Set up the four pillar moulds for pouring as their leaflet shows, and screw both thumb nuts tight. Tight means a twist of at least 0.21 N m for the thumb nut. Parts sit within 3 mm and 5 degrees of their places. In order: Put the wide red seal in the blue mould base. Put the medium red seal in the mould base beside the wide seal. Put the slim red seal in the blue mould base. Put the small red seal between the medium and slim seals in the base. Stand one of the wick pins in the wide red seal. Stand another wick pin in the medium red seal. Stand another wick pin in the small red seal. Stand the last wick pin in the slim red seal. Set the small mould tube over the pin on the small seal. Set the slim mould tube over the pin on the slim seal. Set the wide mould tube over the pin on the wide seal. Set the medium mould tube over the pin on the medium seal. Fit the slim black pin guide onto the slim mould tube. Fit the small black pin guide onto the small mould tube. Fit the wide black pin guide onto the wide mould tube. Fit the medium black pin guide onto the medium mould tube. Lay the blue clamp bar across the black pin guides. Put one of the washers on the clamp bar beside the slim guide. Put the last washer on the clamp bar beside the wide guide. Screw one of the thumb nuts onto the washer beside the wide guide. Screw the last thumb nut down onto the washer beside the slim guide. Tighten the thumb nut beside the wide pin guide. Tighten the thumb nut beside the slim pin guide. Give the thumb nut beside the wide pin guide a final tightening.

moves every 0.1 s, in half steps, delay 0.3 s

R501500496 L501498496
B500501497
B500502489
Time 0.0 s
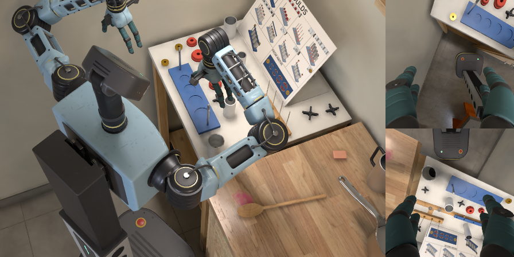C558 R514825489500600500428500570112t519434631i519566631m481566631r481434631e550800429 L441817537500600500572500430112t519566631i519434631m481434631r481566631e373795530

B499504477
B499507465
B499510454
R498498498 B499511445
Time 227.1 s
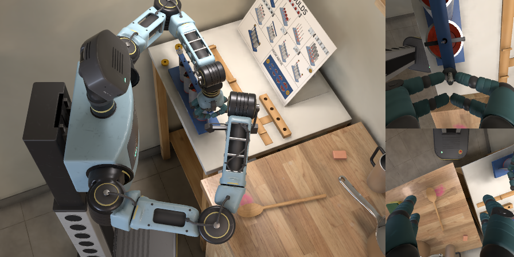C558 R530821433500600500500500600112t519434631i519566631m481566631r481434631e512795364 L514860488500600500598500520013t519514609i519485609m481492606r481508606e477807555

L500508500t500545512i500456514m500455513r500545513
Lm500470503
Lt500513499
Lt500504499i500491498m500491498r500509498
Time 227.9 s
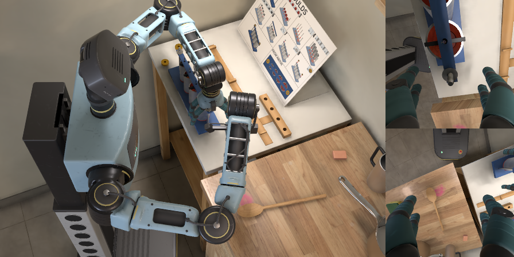C558 R530821433500600500500500600112t519434631i519566631m481566631r481434631e512795364 L514860488500600500598500520112t519565631i519437631m481437632r481564632e477807555

L494410548500496500500t500489499i500510499m500510499r500490499
L489412592500492500500t500489500i500511500m500511500r500490500
L484434636500490500500t500488500i500511500m500511500r500490500
L474462664500488500500t500488500i500512500m500512500r500489500
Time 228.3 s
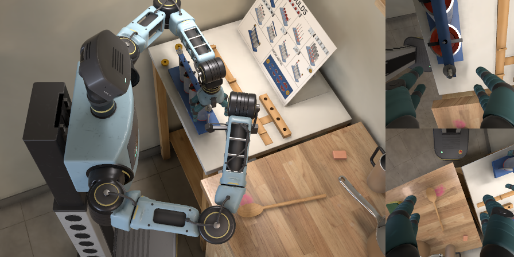C558 R530821433500600500500500600112t519434631i519566631m481566631r481434631e512795364 L514854489500600500598500521089t519552631i519447631m481446631r481554632e477805555

L461480678502488500500t500488500i500511500m500511500r500489500
L444488680502486500500t500488500i500511500m500511500r500489500e320424511
L429492675502486500500t500495500i500511500m500511500r500489500
L412492667502486500500t500495500i500505500m500505500r500495500
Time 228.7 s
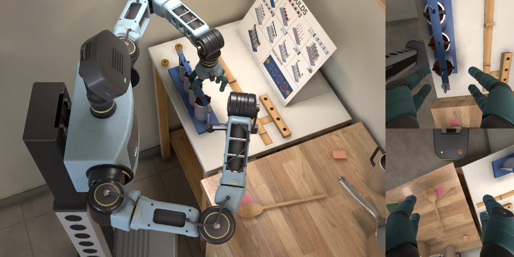C558 R530821433500600500500500600112t519434631i519566631m481566631r481434631e512795364 L512844509500600499597500526063t519538631i519459631m481459631r481542632e461796562

L397494660502486500500t500498500i500505500m500505500r500495500
L380494653t500497499i500503499m500503499r500497499e344452437
L366496642502492500500t500494499i500510498m500510498r500490498e354466424
L368514622t500498499i500503499m500503499r500497499
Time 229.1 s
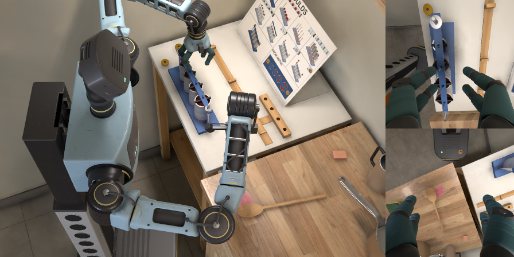C558 R530821433500600500500500600112t519434631i519566631m481566631r481434631e512795364 L501843537500600499595500532044t519530631i519469631m481469631r481532632e432784563

L382546596t500501500i500500501m500500501r500499500
L411580565t500503501i500497501m500497501
L445606538
L472620517e514510513
